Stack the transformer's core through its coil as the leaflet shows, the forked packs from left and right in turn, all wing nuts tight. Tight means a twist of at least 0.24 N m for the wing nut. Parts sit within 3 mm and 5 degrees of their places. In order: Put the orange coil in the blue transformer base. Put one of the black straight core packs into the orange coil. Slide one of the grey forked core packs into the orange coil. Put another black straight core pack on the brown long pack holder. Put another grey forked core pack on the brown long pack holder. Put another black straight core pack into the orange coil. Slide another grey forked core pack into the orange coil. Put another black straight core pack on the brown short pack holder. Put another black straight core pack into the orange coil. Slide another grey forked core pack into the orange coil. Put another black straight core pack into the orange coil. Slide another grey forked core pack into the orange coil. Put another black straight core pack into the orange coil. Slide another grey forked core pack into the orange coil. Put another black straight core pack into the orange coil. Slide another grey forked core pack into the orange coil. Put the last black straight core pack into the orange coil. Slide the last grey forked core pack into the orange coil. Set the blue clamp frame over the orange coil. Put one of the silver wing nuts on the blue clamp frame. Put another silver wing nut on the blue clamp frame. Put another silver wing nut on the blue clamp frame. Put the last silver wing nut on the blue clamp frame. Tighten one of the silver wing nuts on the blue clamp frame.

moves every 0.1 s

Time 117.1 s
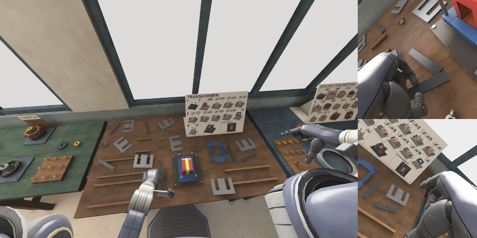C550 R615601305500600500481500598072t515488623i515605624m506543574r490540566l479539560e601612243 L472673290500600500505500400007t518469607i518439608m507455562r490458556l478459551e457612188

L500495499
L500498499
hold
hold
hold
L496496499500502500500
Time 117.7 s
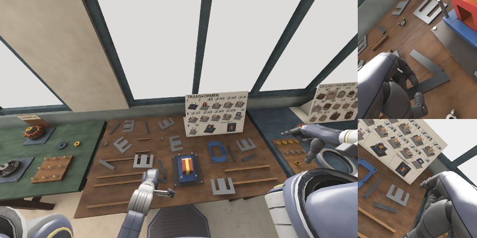C550 R615601305500600500481500598072t515488623i515605624m506543574r490540566l479539560e601612243 L472671290500600500505500400007t518469607i518439608m507455562r490458556l478459551e457612187

L492491499500505500500
L490494500500510500500
L490499501500514500500
L490500502500516500500
L490501502500517500500
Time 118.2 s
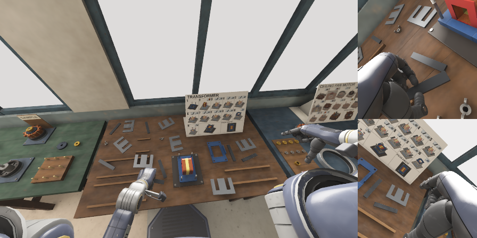C550 R615601305500600500481500598072t515488623i515605624m506543574r490540566l479539560e601612243 L467669290500600500484500401007t518469607i518439608m507455562r490458556l478459551e448614189

L491502502500517500500
L491501502500517500500
L490501501500517500500
L490503501500517500500
L490503502500517500500
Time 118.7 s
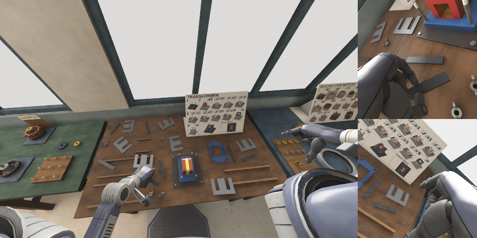C550 R616600305500600500481500598072t515488623i515605624m506543574r490540566l479539560e602612243 L462668292500600500453500412007t518469607i518439608m507455562r490458556l478459551e437616193

L489503501500517500500
L489504501500517500500
L490503502500516500500
L490503502500516500500
L490503501500517500500
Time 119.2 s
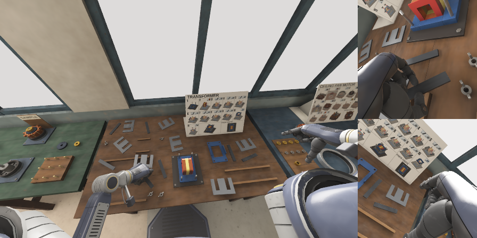C550 R616600305500600500481500598072t515488623i515605624m506543574r490540566l479539560e602612243 L457669293500600500428500431006t518469607i518439608m507455562r490458556l478459551e434620201

L491503501500517500500
L491503502500517500500
L490503502500517500500
L490503502500517500500
L490503501500517501500
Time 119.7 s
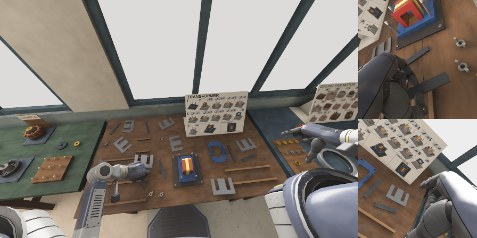C550 R616600305500600500481500598072t515488623i515605624m506543574r490540566l479539560e602612242 L452669294500600500409500458006t518469607i518439608m507455562r490458556l478459551e437626211

L490503501500517501500
L490503502499517500500
L491503501499516500500
L491507500500513500500
L492512499500509500500
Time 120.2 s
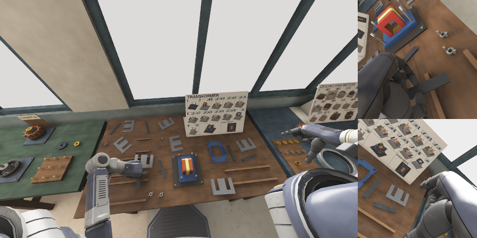C550 R616601305500600500481500598072t515488623i515605624m506543574r490540566l479539560e602612242 L447670295500600500401500487006t518469607i518440608m507455562r490458556l478459551e446630225

L495512499
L496511499500501501500
L498507498
hold
hold
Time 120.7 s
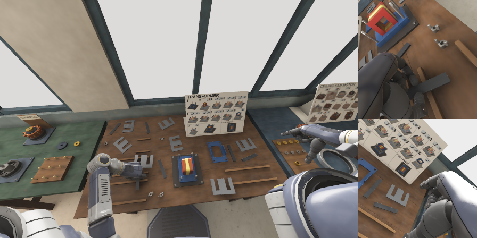C550 R616601305500600500482500598072t515488623i515605624m506543574r490540566l479539560e602612242 L446674295500600500400500491006t518469607i518440608m507455562r490458556l478459551e447630227

hold
L499502500
L499504500
L499504499
L500504499
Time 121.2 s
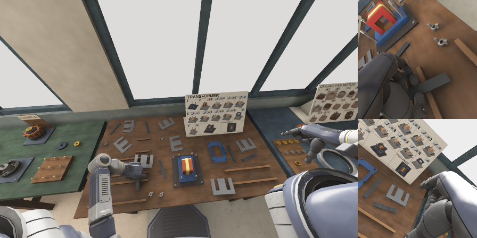C550 R616601305500600500481500598072t515488623i515605624m506543574r490540566l479539560e602612242 L445676295499600500400499491006t518469607i518440608m507455562r490458556l478459551e447630227

L500503500
L499503500
L499503499
L499503499
L499503499
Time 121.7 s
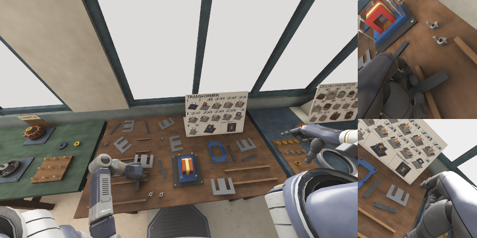C550 R616601305500600500481500598072t515488623i515605624m506543574r490540566l479539560e602612242 L445677295499600500400499491006t518469607i518439608m507455562r490458556l478459551e447630227

hold
hold
Lt501496498i501505497
Lt500499499i500502499
Lt500501500i500499500
Lt500503500i500498500
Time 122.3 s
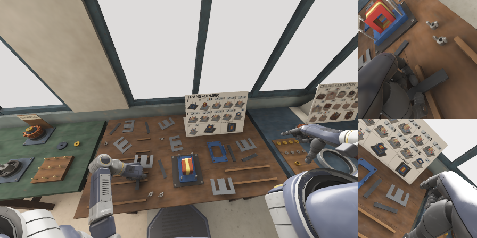C550 R616601305500600500481500598072t515488623i515605624m506543574r490540566l479539560e602612242 L445677295499600500400499491007t518469607i518439608m507455562r490458556l478459551e447630227

Lt500504501i500496500
Lt499505501i499495500
L500501499t499505500i499493499m500501505r500500503l500500503
Lm500501506r500501504l500501503
Lm500500506r500500505l501502506
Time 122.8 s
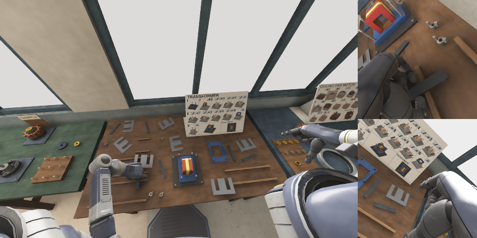C550 R616601305500600500481500598072t515488623i515605624m506543574r490540566l479539560e602612242 L446677295499600500400499491017t517476607i517431608m507456566r490458559l478459553e447630227

Li500499500m499500506r500500504
Lm499500505r500500504l500500503
Lm500501504r500500502l500500502
Lr500500502l500500502
Lm500500501
Lr500501501
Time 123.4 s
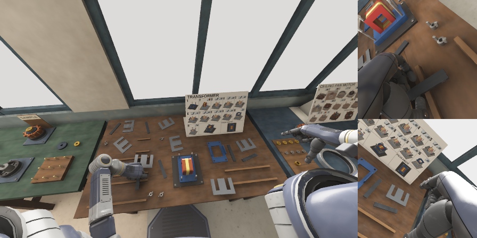C550 R616601305500600500481500598072t515488623i515605624m506543574r490540566l479539560e602612242 L446677295499600500400499491018t517476607i517430608m506457574r490458564l479461559e447630227

L499500499r500501501
L499494499
L499489498r500501501
L499488489503500500500
L500489479506500500500e469490459
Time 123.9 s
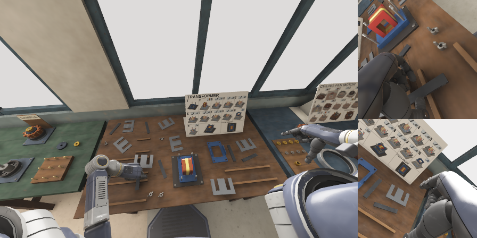C550 R616601305500600500481500598072t515488623i515605624m506543574r490540566l479539560e601612242 L445672292499600503400499491018t517476607i517430608m506456574r490460566l479461559e445630223

L501489474507500500500e467485453
L503489475507500500500e476483458
L503492481505500499500e487486470
L502496488503500499500
L500500495
